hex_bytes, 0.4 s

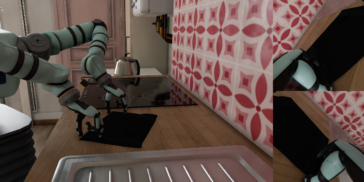R -139 311 632, 3 100 -1, 95 -3 -31, 36, tips 13 3 104, 13 66 105, 5 37 62. L -76 311 826, 2 100 -1, -95 3 31, 36, tips 13 -4 104, 13 -69 105, 5 -36 62. Camera 323, 0 27 96, 100 0 0

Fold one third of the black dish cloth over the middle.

7FB84F804800800801CB38008008008007BD8008008008008047BD807800800801C627FC7F17FC7FD8457FE800800800
